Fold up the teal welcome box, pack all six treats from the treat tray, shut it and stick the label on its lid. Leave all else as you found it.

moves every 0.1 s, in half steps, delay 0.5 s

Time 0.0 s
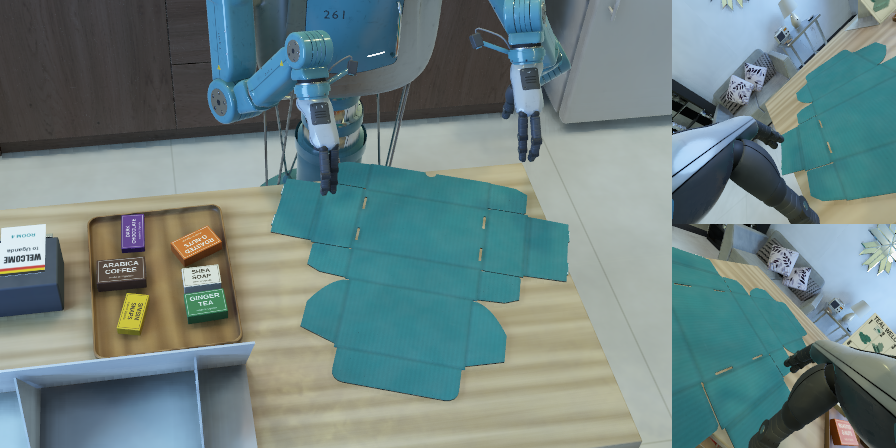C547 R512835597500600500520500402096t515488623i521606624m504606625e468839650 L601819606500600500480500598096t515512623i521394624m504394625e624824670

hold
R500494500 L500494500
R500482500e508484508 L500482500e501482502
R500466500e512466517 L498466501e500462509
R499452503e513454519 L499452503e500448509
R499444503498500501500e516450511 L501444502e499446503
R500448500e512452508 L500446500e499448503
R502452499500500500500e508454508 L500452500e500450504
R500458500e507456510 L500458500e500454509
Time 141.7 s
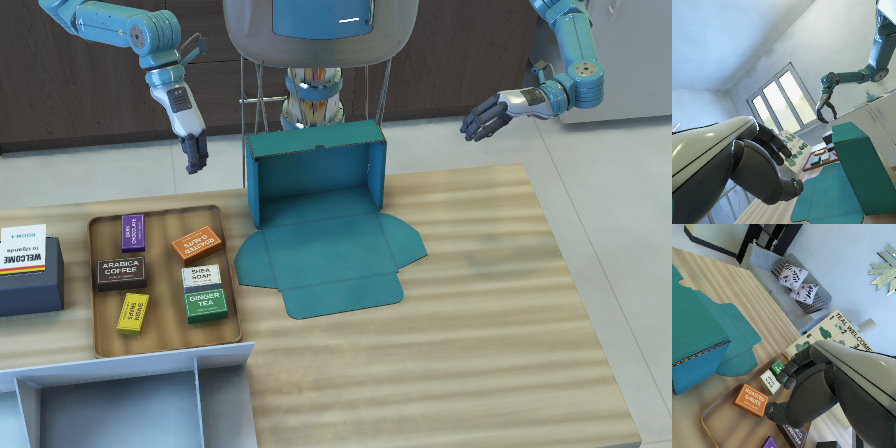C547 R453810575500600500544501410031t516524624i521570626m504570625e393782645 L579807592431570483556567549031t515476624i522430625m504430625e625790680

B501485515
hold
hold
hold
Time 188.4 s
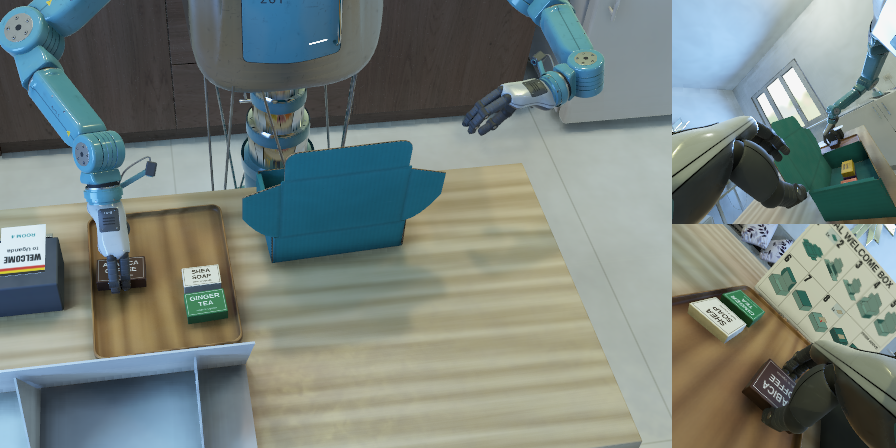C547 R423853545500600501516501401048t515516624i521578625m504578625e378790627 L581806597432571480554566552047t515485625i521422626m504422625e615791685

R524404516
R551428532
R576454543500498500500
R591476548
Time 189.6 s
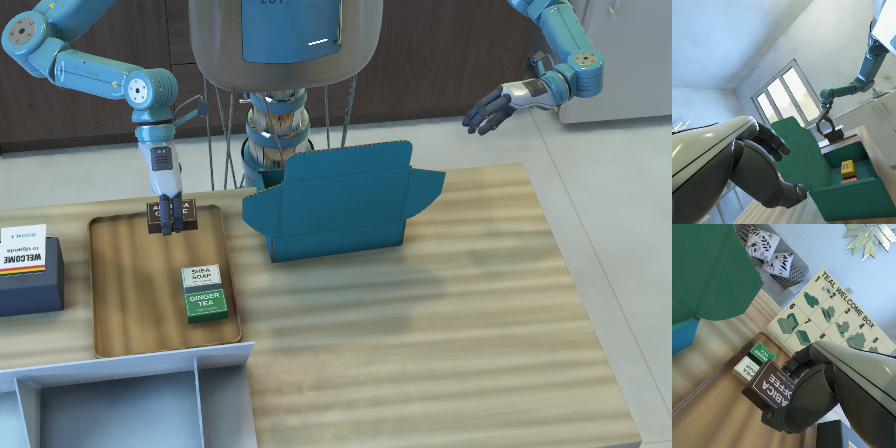C547 R453827560500600500517500402047t515516624i522578625m504578625e385791619 L581806597432571480554566552047t515485625i521422626m504422625e615791685

R599500537
R600502533500498500500
R602500527e598508483
R602500527500498500500e598502485
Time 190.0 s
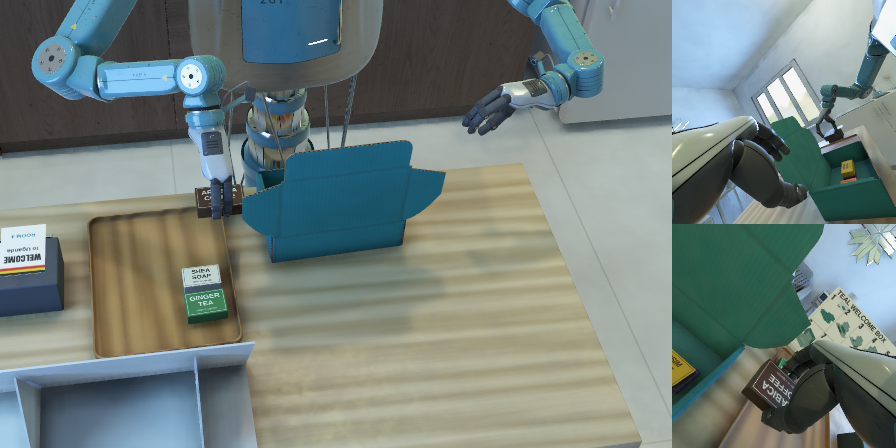C547 R474827569500600500519500402047t515516624i522578625m504578625e401799613 L581806597432571480554566552047t515485625i521422626m504422625e615791685

R602500529500498500500
R601500530
R597500527500498500500
R594514524
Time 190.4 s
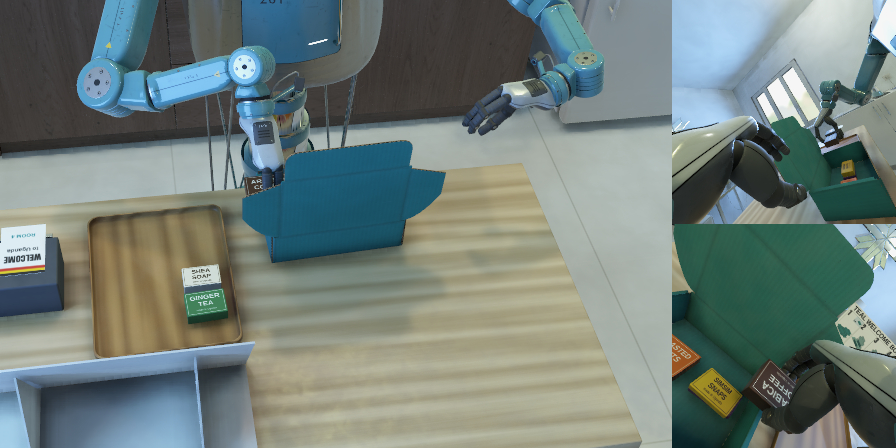C547 R496827576500600501520501402047t515516624i522578625m504578625e422804609 L581806597432571480554566552047t515485625i521422626m504422625e615791685

R583526520499498498500
R551522512
hold
hold
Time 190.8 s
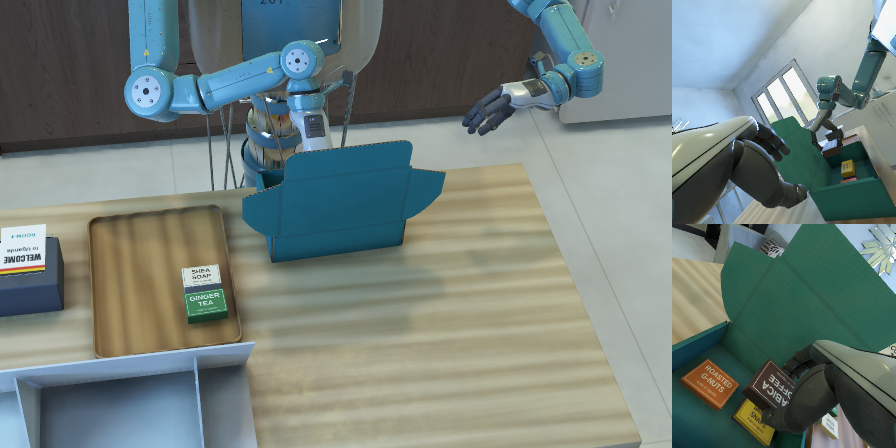C547 R517827582499600501521501402047t515516624i522578625m504578625e443803608 L581806597432571480554566552047t515485625i521422626m504422625e615791685

hold
hold
R500528500e493504503
R501556502e489512509
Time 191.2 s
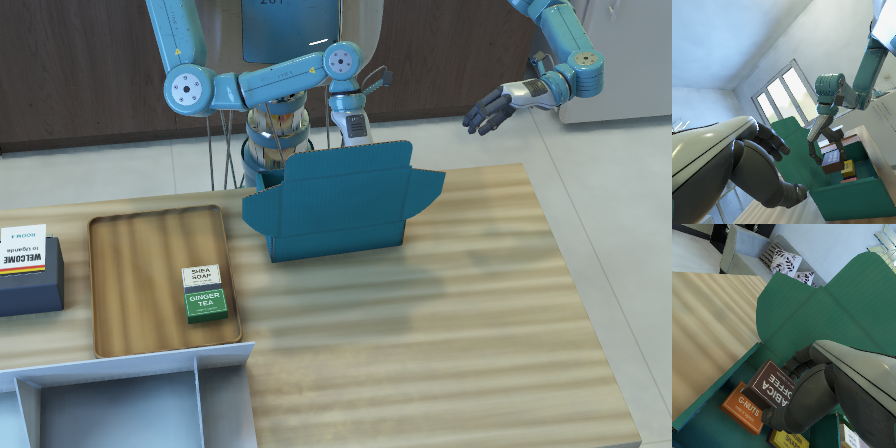C547 R529831585500600501522501402047t515516624i522578625m504578625e453803611 L581806597432571480554566552047t515485625i521422626m504422625e615791685

R500568500
R502566499
R500550500
R501528502
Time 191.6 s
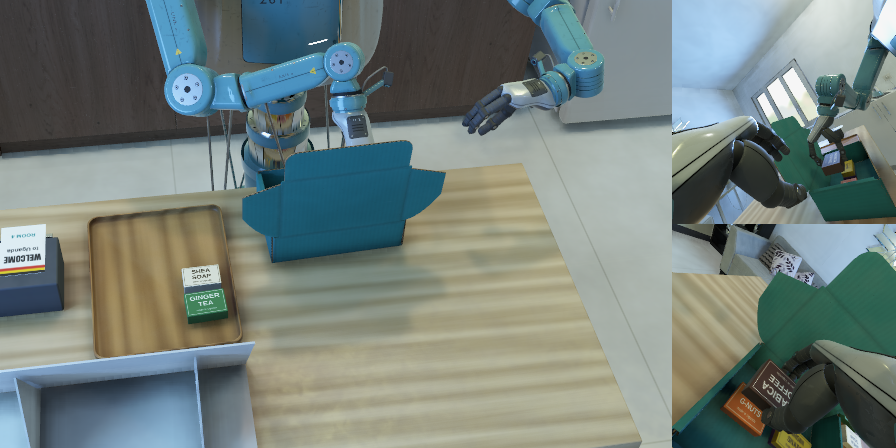C547 R528832585500600500522500402047t515516624i522578625m504578625e452804611 L581806597432571480554566552047t515485625i521422626m504422625e615791685

hold
R500502500
hold
hold
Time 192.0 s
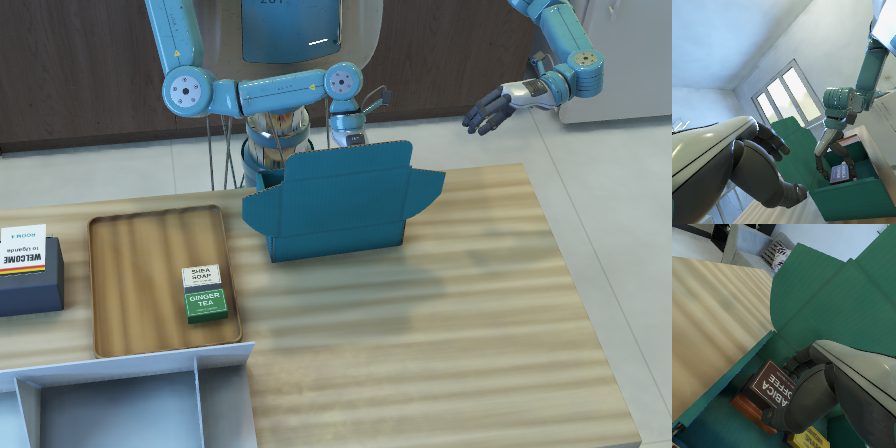C547 R529845585500600501522501402047t515516624i522578625m504578625e450807614 L581806597432571480554566552047t515485625i521422626m504422625e615791685

Rt502523495i499485497m501492498
Rt501500500i500499500m500499500
Rt500499500i500501500m500501500
Rt500499500i500502500m500502500
Ri500502500m500502500
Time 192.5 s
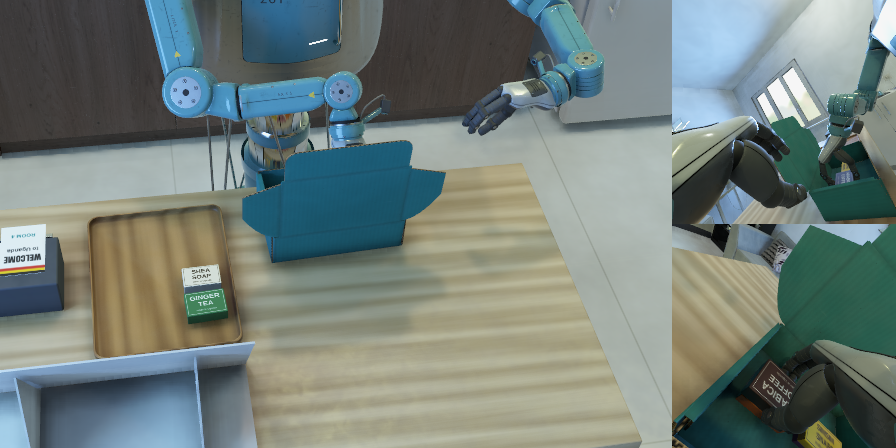C547 R529848585500600500522500402049t515515624i521578625m504578625e450808615 L581806597432571480554566552047t515485625i521422626m504422625e615791685

Rt500499500i500502500m500503500
Rt500492500i500508500m500507500
Rt500487500i500513500m500512500
Rm500511500
Rt500495500i500505500m500505500
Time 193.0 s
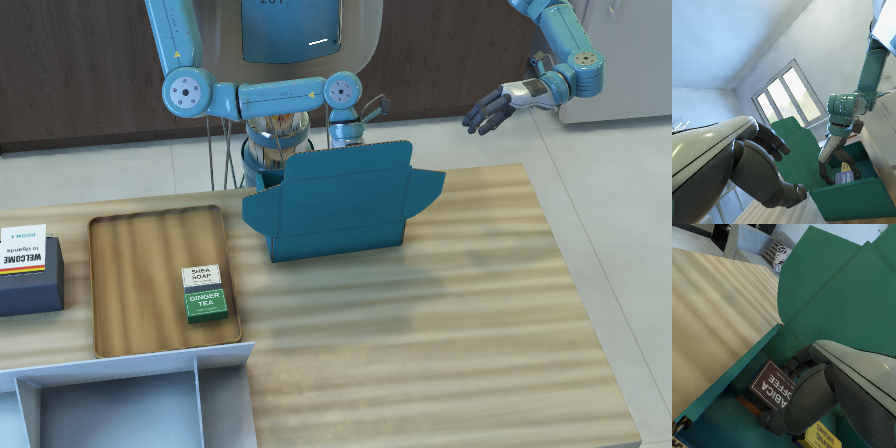C547 R529848585500600500522500402054t516512624i521581625m504581625e450808615 L581806597432571480554566552047t515485625i521422626m504422625e615791685

hold
Ri500499500
R500478500t500501500
R501436502
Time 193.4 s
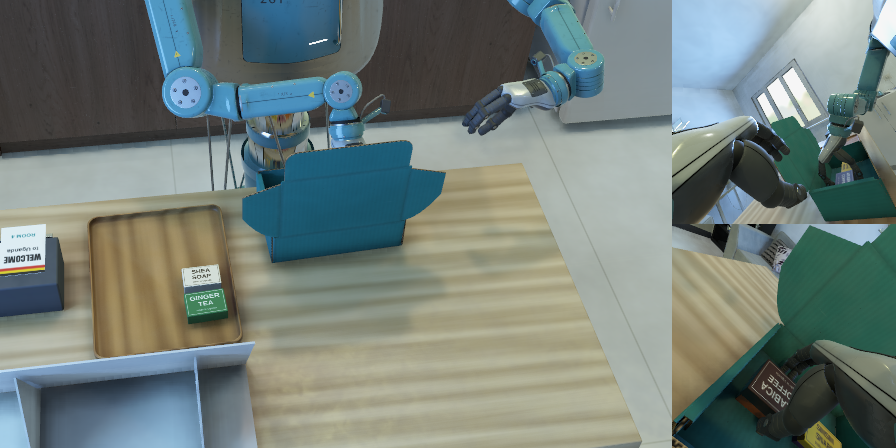C547 R529848585500600500522500402078t516500624i522593625m504593626e450808615 L581806597432571480554566552047t515485625i521422626m504422625e615791685

R491408500500496500500
R474408496501488502500e482470464
R448432486501476502500
R420468478500464500500
R404494475500456500500
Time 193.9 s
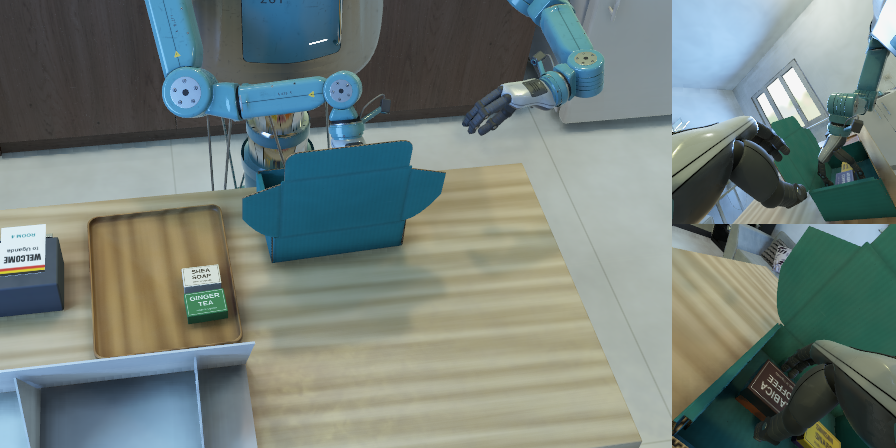C547 R528844585500600500522500402077t515500624i522593625m504593626e451807614 L581806597432571480554566552047t515485625i521422626m504422625e615791685

R399504474501452502500
R400504476501452502500
R400502476502454499500e367464506
R398498477502454499500
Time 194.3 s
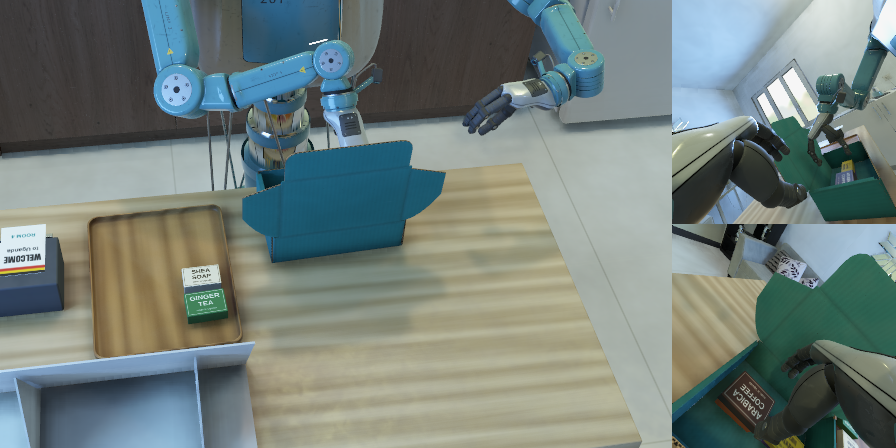C547 R518828582500600500537500407077t515501624i522593625m504593626e439803607 L581806597432571480554566552047t515485625i521422626m504422625e615791685

R395496479502454499500
R396498478500452500500
R400498472501450502500
R405500463501448502500
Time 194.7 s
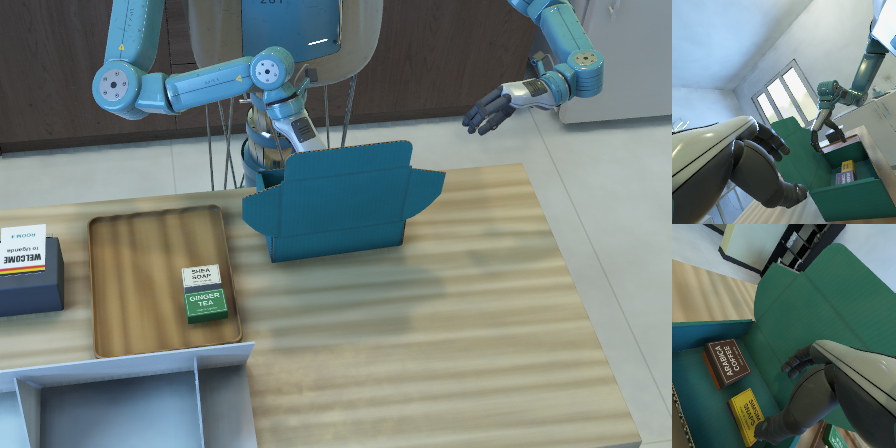C547 R497828577500600500567500426077t515501624i522593625m504593626e411798607 L581806597432571480554566552047t515485625i521422626m504422625e615791685

R414498453502448499500
R430498439502446499500
R448500422500446500500
R471510410500448500500
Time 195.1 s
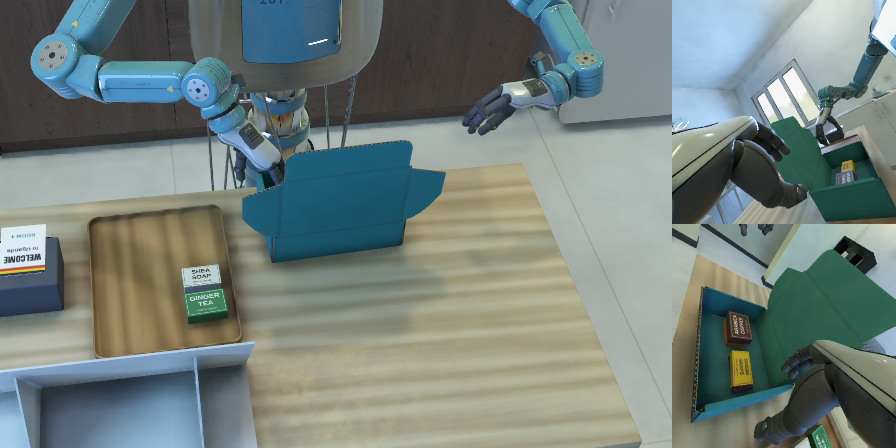C547 R475828573499600500588501453077t515501624i522593625m504593626e389787612 L581806597432571480554566552047t515485625i521422626m504422625e615791685

R490524408500454500500
R499546424498464501500
R499574452499478503500
R497576479499488503500
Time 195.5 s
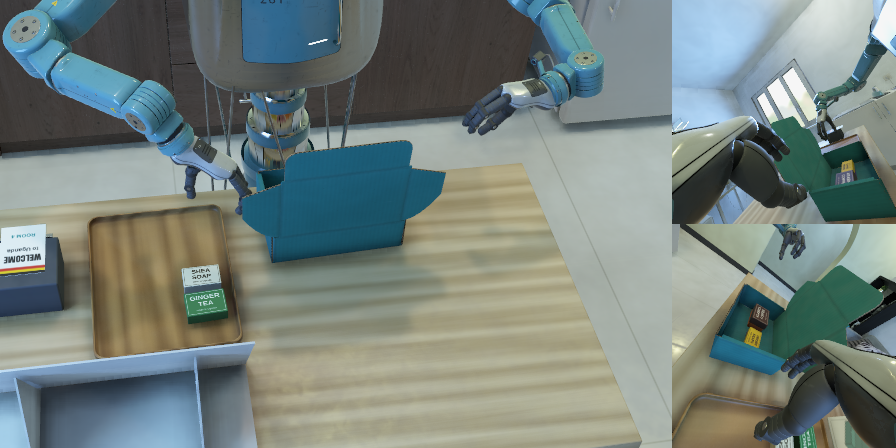C547 R460827560500600500599500490077t515501624i522593625m504593626e387782610 L581806597432571480554566552047t515485625i521422626m504422625e615791685

R498546495
hold
hold
hold
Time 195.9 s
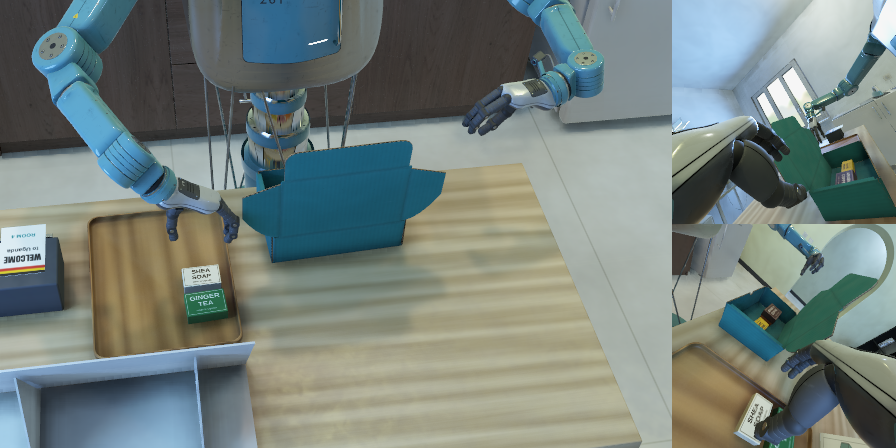C547 R458836544501600501599499516077t515501624i522593625m504593626e405784600 L581806597432571480554566552047t515485625i521422626m504422625e615791685

R499518498500498500500
R497534499500496500500
R500538500
R500532500
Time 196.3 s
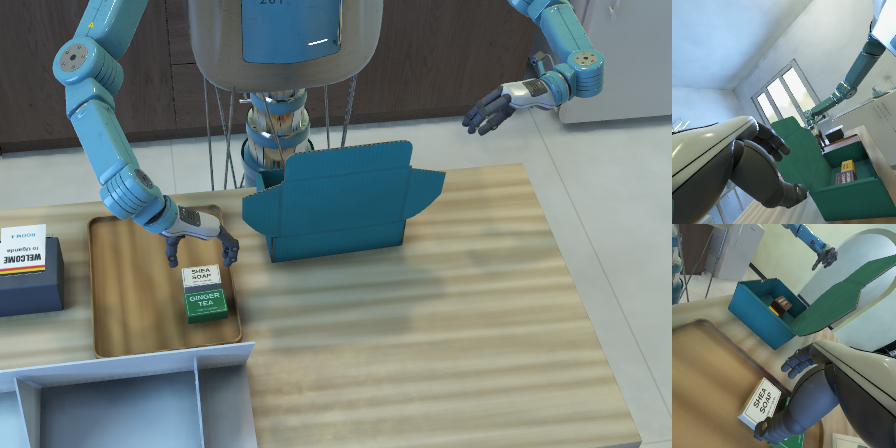C547 R458842543500600500598500518077t515501624i522593625m504593626e408785600 L581806597432571480554566552047t515485625i521422626m504422625e615791685

R500524500
R500516500
R496508500
R488502499
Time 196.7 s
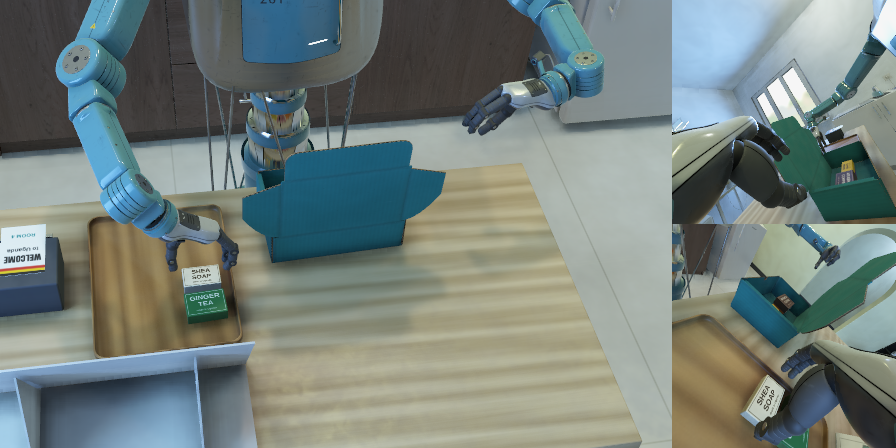C547 R458847543500600500598500520077t515501624i522593625m504593626e411787600 L581806597432571480554566552047t515485625i521422626m504422625e615791685

R486500497
R486500497
R490500498
R493500499
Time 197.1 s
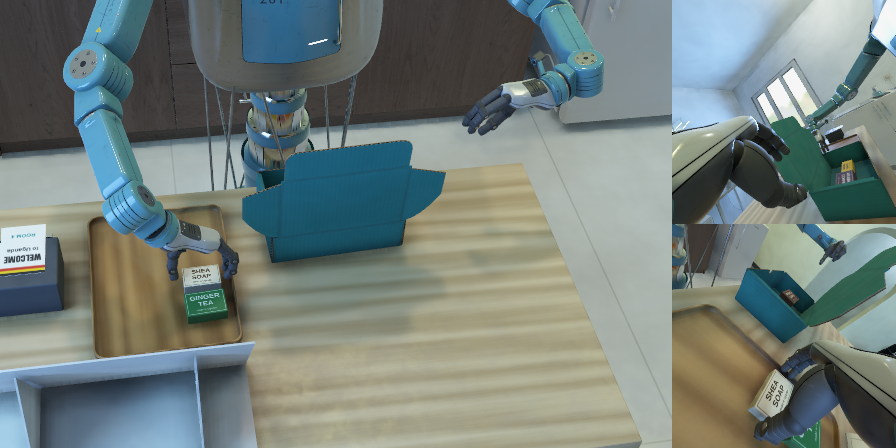C547 R458851543500600500598500520077t515501624i522593625m504593626e412788600 L581806597432571480554566552047t515485625i521422626m504422625e615791685

hold
hold
hold
R500506500
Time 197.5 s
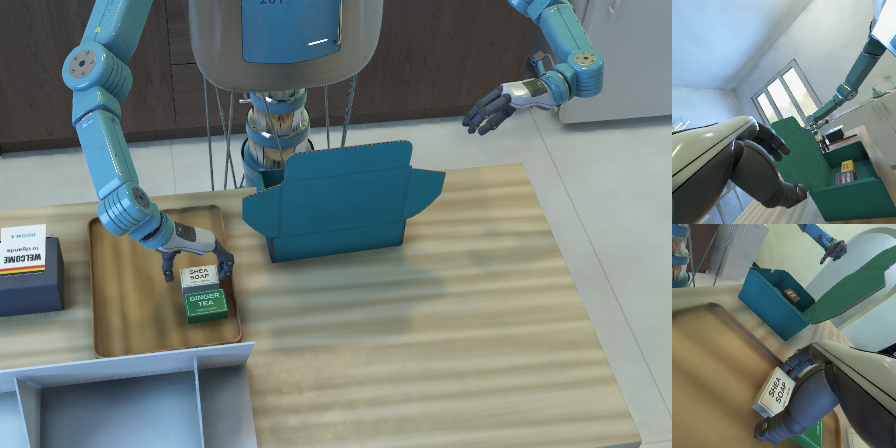C547 R455851543500600500598500520077t515501624i522593625m504593626e412788600 L581806597432571480554566552047t515485625i521422626m504422625e615791685

R499512498
R499514498
R500510500
R500506500
hold
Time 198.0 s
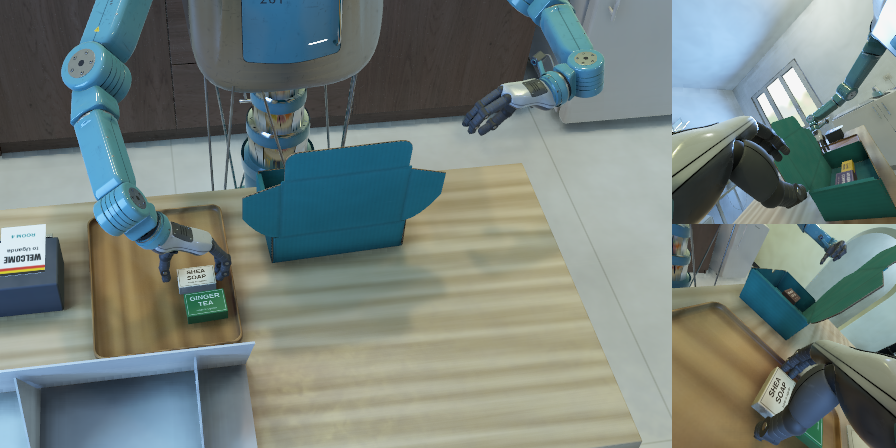C547 R454851543500600500598500520077t515501624i522593625m504593626e412788600 L581806597432571480554566552047t515485625i521422626m504422625e615791685

hold
hold
Rt500505500i500494500m500495500
Rt500511500i500489500m500489500
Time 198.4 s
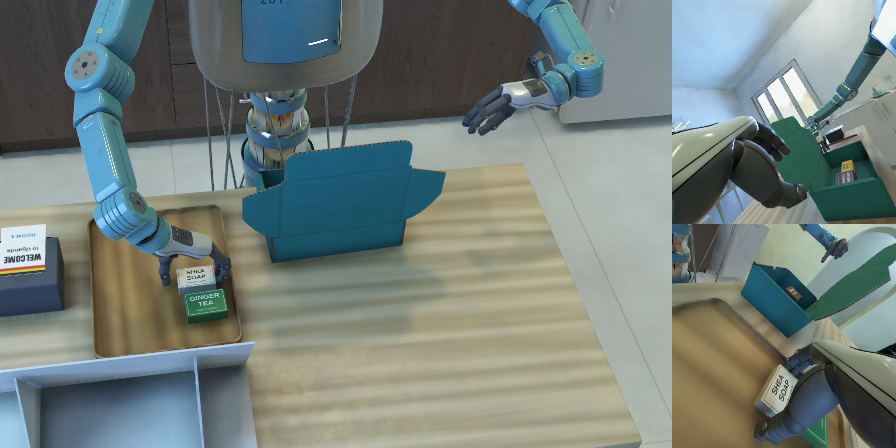C547 R454854542500600500598500520077t515501624i522593625m504593626e413788600 L581806597432571480554566552047t515485625i521422626m504422625e615791685

Rt500512500i500488500m500488500
Rt500511500i500488500m500488500
Rt500507500i499496500m500499499
Rt501525497i499487498m500494498
Rt502542491i499477496m500489497
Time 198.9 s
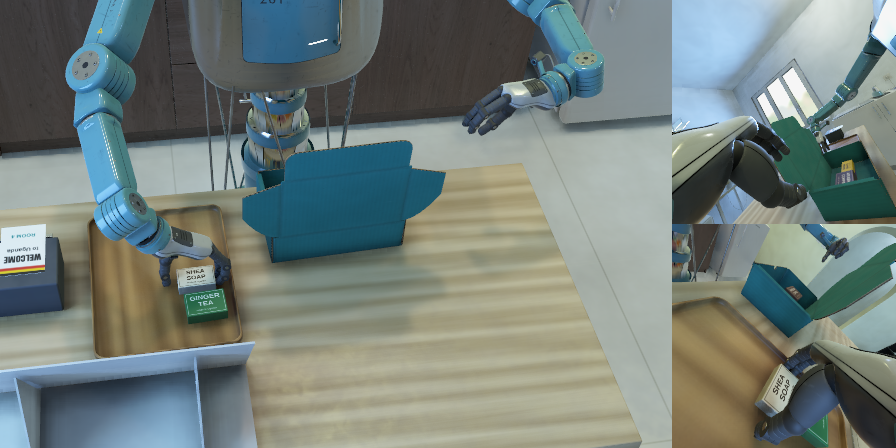C547 R454854542500600500598500520071t516503624i522589625m504590626e413788600 L581806597432571480554566552047t515485625i521422626m504422625e615791685

Rt503544489i499473495m501486497
Rt503545488i499470494m501483497
hold
hold
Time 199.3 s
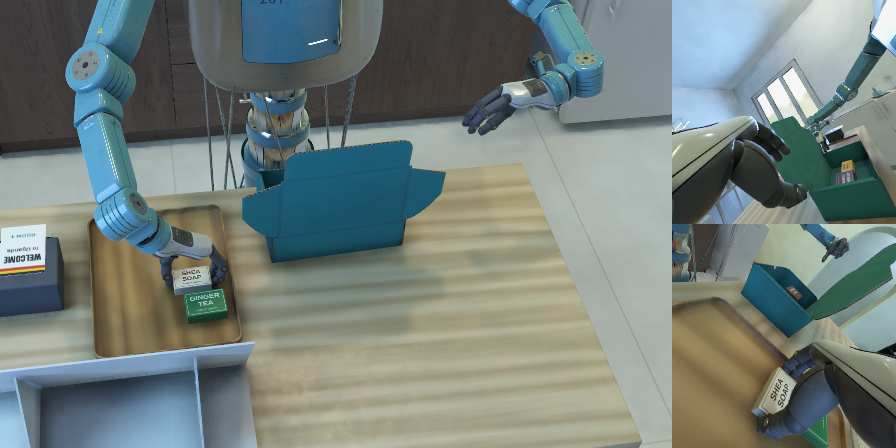C547 R454854542500600500598500520062t516507625i521583626m504584626e413788600 L581806597432571480554566552047t515485625i521422626m504422625e615791685

hold
hold
R500452500
R502406504500502500500e452470501
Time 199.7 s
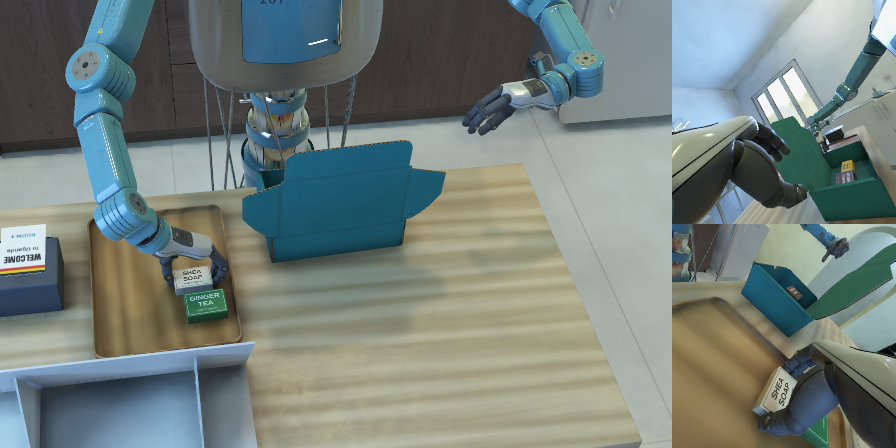C547 R454854542500600500598500520059t515509625i521583625m504584625e413788600 L581806597432571480554566552047t515485625i521422626m504422625e615791685

R502390514500508500500e434466509
R506404533500514500500
R507430560500526500500
R509456581500540500500
R525482592502550499500
R546500591502554499500
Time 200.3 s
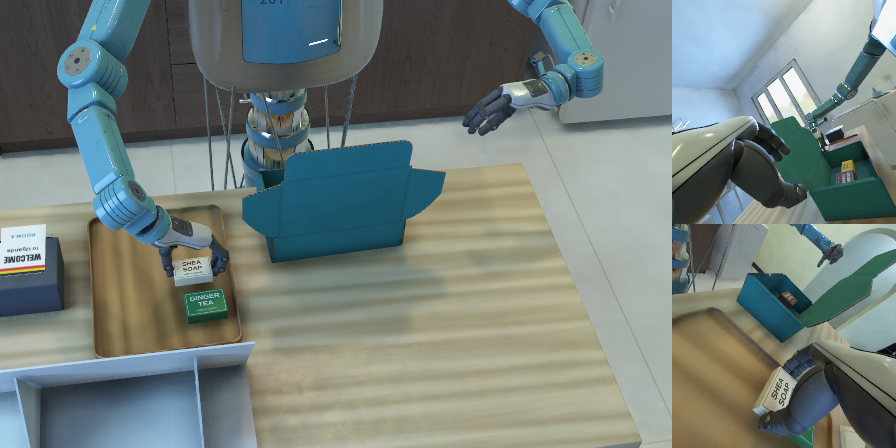C547 R455838543500600499599500517059t515509625i521583625m504584625e405784601 L581806597432571480554566552047t515485625i521422626m504422625e615791685

R573502582502556499500
R593496566501556497500
R604494548501554497500
R607498534501554497500
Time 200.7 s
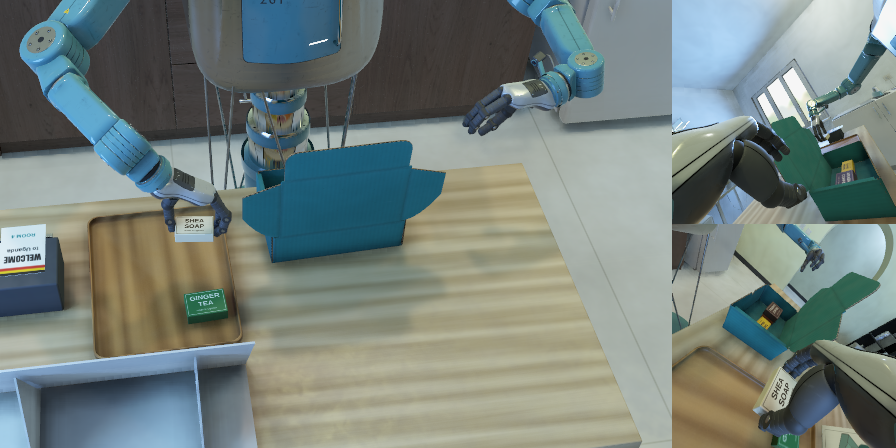C547 R456828556498600499600502496059t515509625i521583625m504584625e387782611 L581806597432571480554566552047t515485625i521422626m504422625e615791685

R607500525501552497500
R608500522499552498500
R608500522500552500500
R610498522500552500500
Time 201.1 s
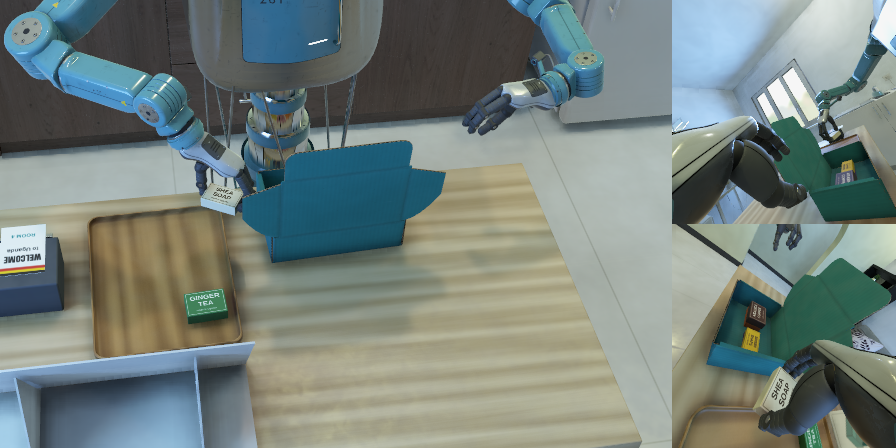C547 R472828572498600500590501457059t515509625i521583625m504584625e389787612 L581806597432571480554566552047t515485625i521422626m504422625e615791685

R610498526498550501500
R610502531498550501500e647516506
R604514529498548501500e636508517
R594524520498542501500
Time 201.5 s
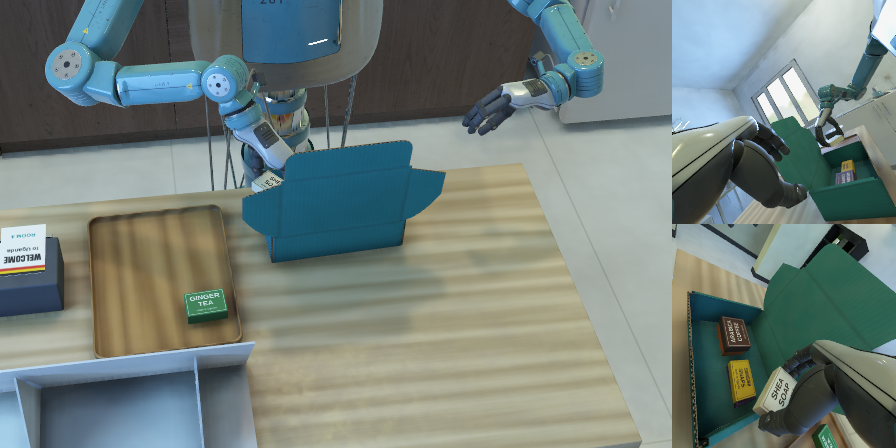C547 R495828578500600501568501427059t515509625i521583625m504584625e412798606 L581806597432571480554566552047t515485625i521422626m504422625e615791685

R559520511500526500500
R522510506
hold
hold
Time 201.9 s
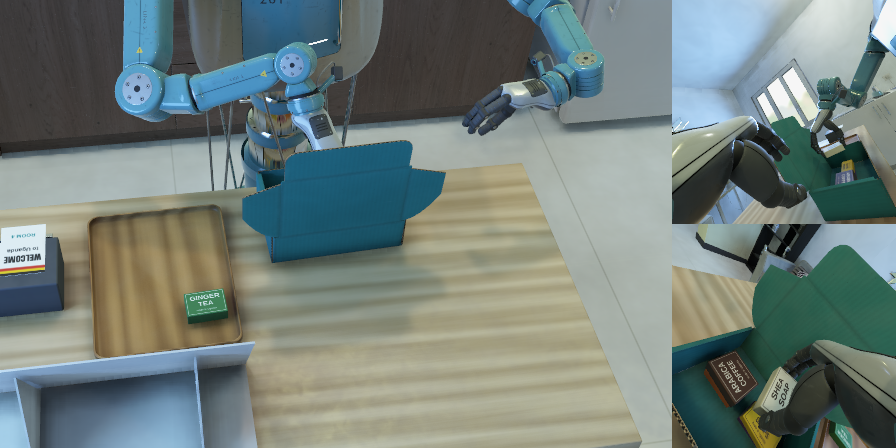C547 R521829584500600501533501406059t515509625i521583625m504584625e442802607 L581806597432571480554566552047t515485625i521422626m504422625e615791685

hold
hold
Rt505544488
R501500497
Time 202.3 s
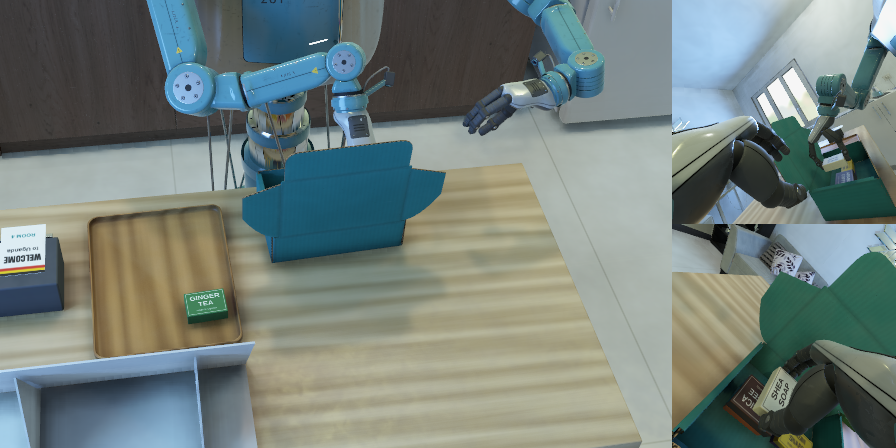C547 R529832585500600501522501402059t515509625i521583625m504584625e452802610 L581806597432571480554566552047t515485625i521422626m504422625e615791685

hold
hold
R500500500
hold
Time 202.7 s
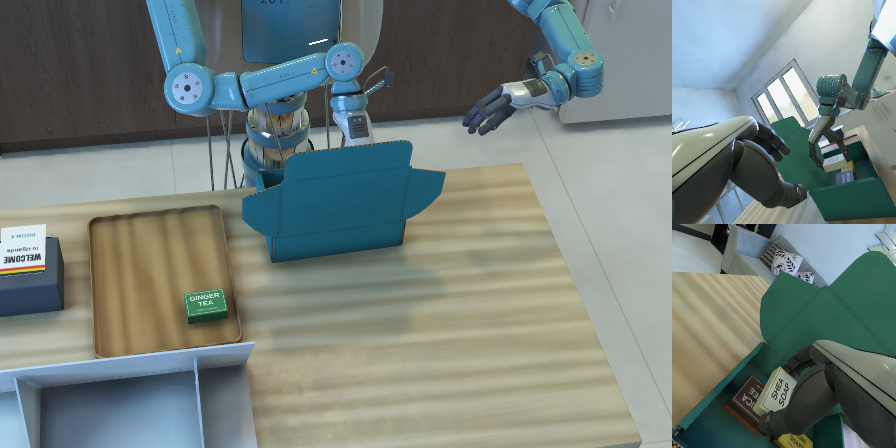C547 R528832585500600501522501402059t515509625i521583625m504584625e452802610 L581806597432571480554566552047t515485625i521422626m504422625e615791685

hold
R500538500t502545488i500470494m500484497
R500570500
R498564501
R500534500
hold
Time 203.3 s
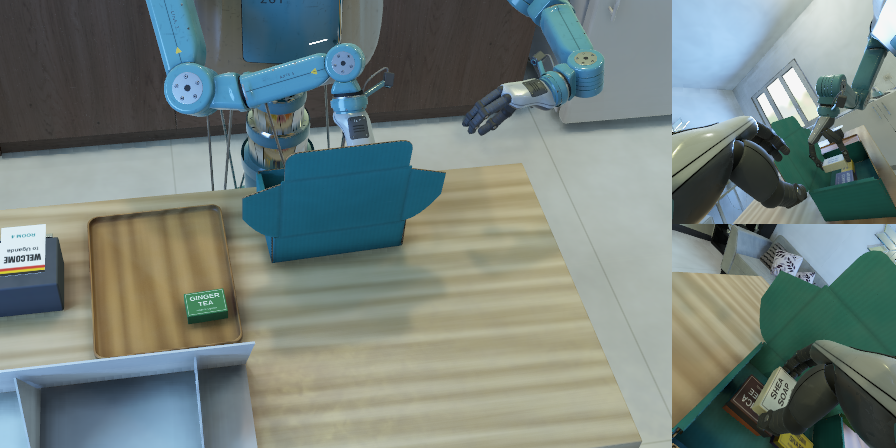C547 R529832585500600501522501402059t517509625i521583625m504584625e452802610 L581806597432571480554566552047t515485625i521422626m504422625e615791685

R498510501
hold
hold
Rt502534493i499477497m500487498
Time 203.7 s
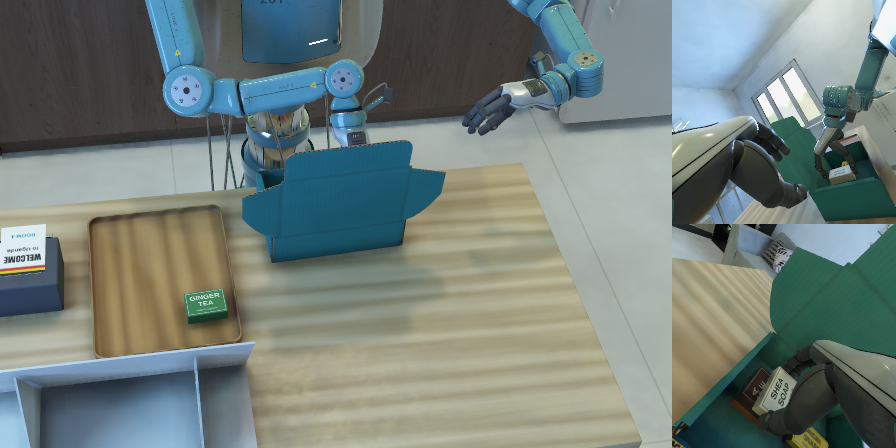C547 R529843585500600501522501402059t516509625i522583625m504584626e451806613 L581806597432571480554566552047t515485625i521422626m504422625e615791685

Rt500512499i500492499m500496499
Rt500499500i500501500m500501500
Rt500499500i500501500m500501500
Rt500499500i500502500m500502500
Rt500499500i500502500m500502500
Rt500495500i500505500m500505500
Rt500491499i500510500m500510500
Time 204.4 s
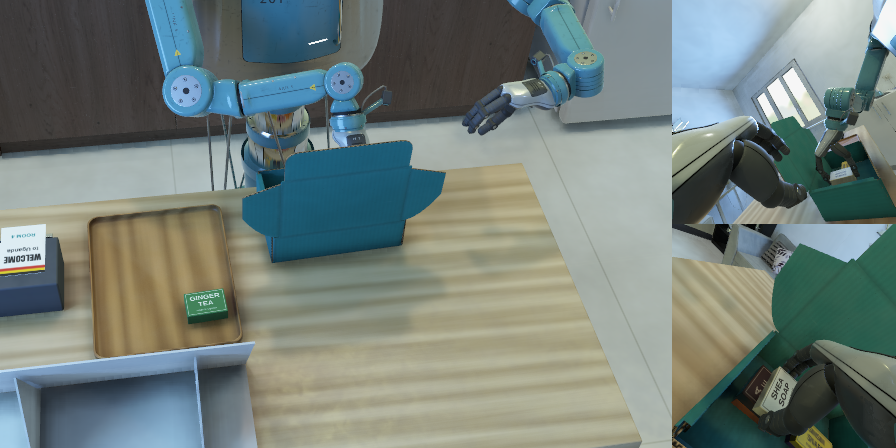C547 R529843585500600500522500402061t515508624i522584625m504585625e451806613 L581806597432571480554566552047t515485625i521422626m504422625e615791685

Rt500494500i499507500m500507500
Rt500498500i499502500m500502500
R499492498m500498500
R497456497t500502500e502484484
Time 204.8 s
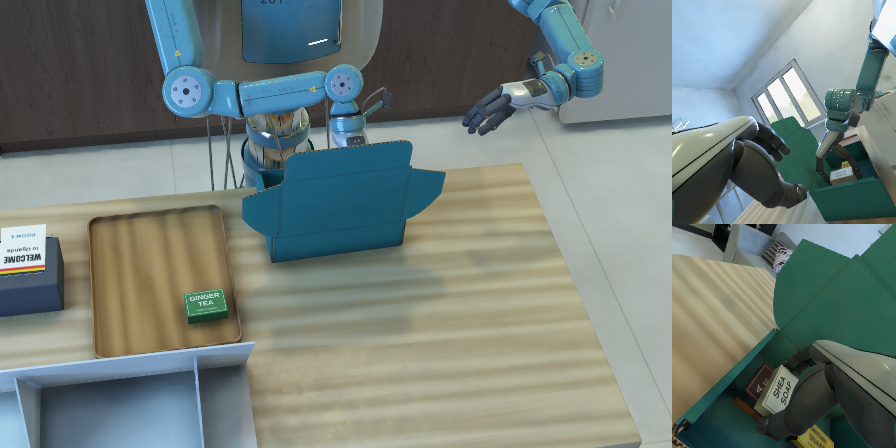C547 R529844585500600501522501402066t515506624i522587625m504587625e451806613 L581806597432571480554566552047t515485625i521422626m504422625e615791685

R488422492i500499500e499474472
R457426486500500496500e466482473
R422452482501500493500e428498479
R400478481501500493500e399506490
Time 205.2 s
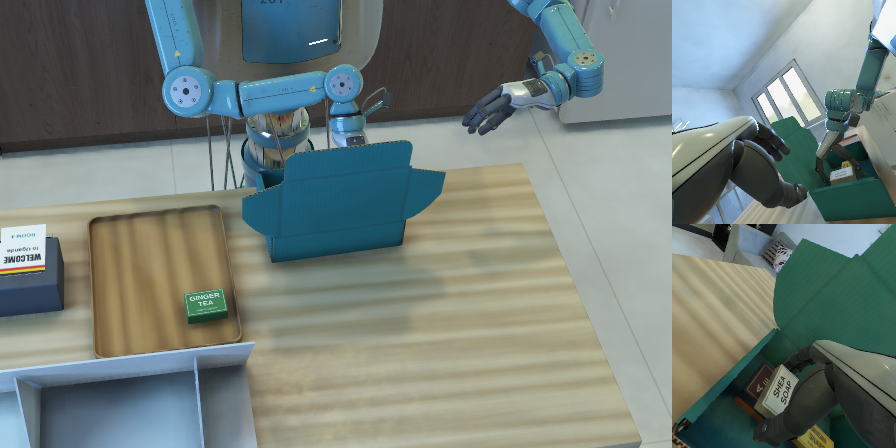C547 R529843585500600501522501402080t515499624i521594625m504594625e450806613 L581806597432571480554566552047t515485625i521422626m504422625e615791685

R393492481503500492500
R389498481503500492500
R386500480503500492500
R387502477501500493500
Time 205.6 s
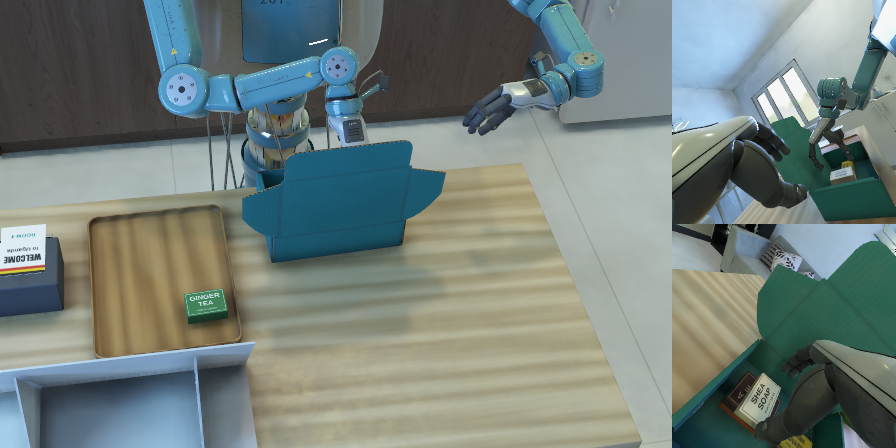C547 R523831583502600500522500402077t515501624i521593625m504593625e443803608 L581806597432571480554566552047t515485625i521422626m504422625e615791685

R389502477503500492500e379476527
R392498473503500492500e384464529
R397494464503500492500e394456533
R406496450503500492500e411454530
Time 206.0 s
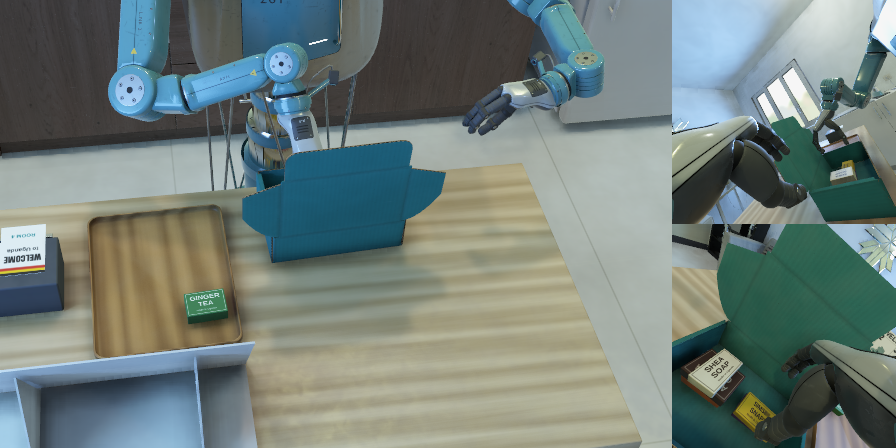C547 R500829579508600502522500402077t515501624i521593625m504593625e418804610 L581806597432571480554566552047t515485625i521422626m504422625e615791685

R418498433502500490500
R441498415501500488500
R463498401502500490500
R483500396502500490500
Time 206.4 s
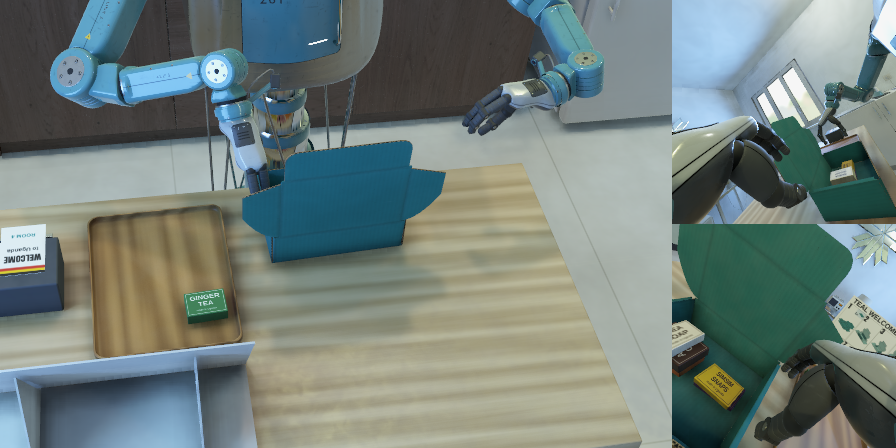C547 R477828574514599504522500403077t515501624i521593625m504593625e394798617 L581806597432571480554566552047t515485625i521422626m504422625e615791685

R496504397502500490500
R503514398500500491500
R508530405501500493500
R511560430500500496500
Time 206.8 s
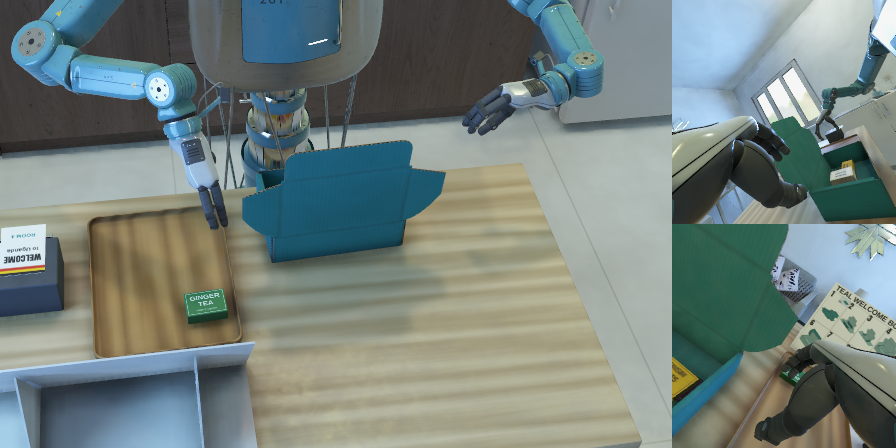C547 R461828556522597506523501403077t515501624i521593625m504593625e385791618 L581806597432571480554566552047t515485625i521422626m504422625e615791685

R509582457
R505562482497502499500
R503526497
hold
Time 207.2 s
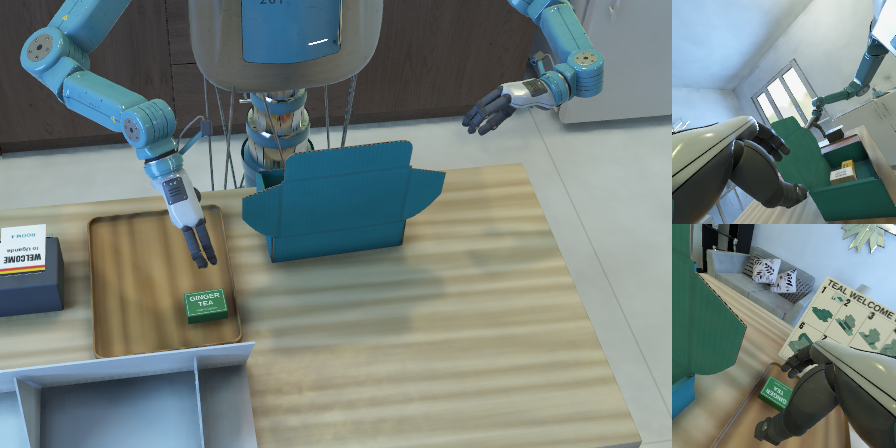C547 R461829537528596508523501403077t515501624i521593625m504593625e395792610 L581806597432571480554566552047t515485625i521422626m504422625e615791685

hold
hold
hold
hold
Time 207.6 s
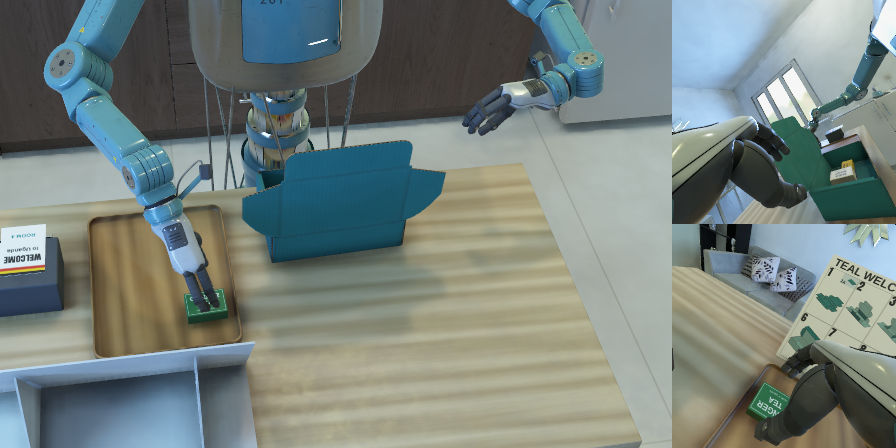C547 R463842529530595507523500403077t515501624i521593625m504593625e401795609 L581806597432571480554566552047t515485625i521422626m504422625e615791685

R501500502
hold
hold
hold
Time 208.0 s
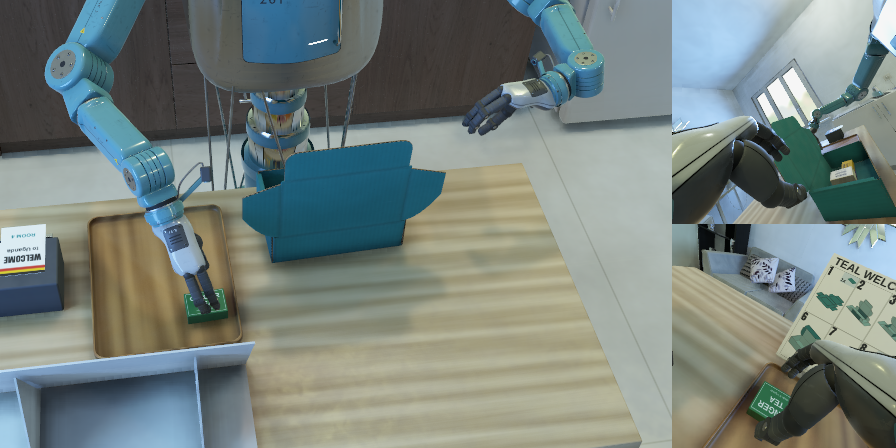C547 R463842529530595507523500403077t515501624i521593625m504593625e401795609 L581806597432571480554566552047t515485625i521422626m504422625e615791685

R497520499t500505500i500495500m500495500
R497540499
R497548499t500502500i500499500m500500499
R498540496t500510500i500494500m500497499
R498530496500500500500t500501500i500499500m500499500
R500520500
